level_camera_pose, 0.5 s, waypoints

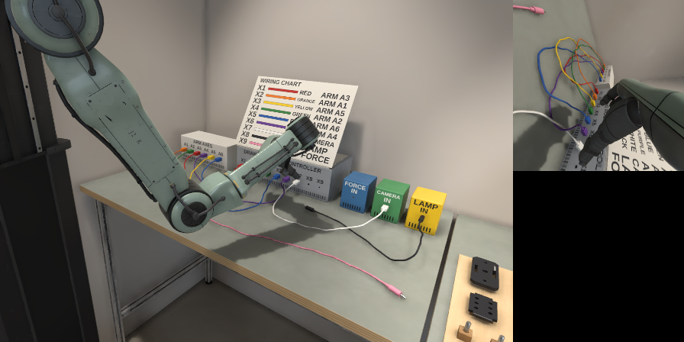R 92 366 993, 32 75 58, -80 -11 59, 74, tips 20 -7 148, 20 118 150, 8 53 90, -14 48 79. Base. Camera 493, 2 36 93, 100 -4 0
R523591498532575558420489559074t500500500i500500500m500500500r500500500 B500500500

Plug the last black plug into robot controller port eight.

R535597491526587543455472585050t500514500i500479493r500500499
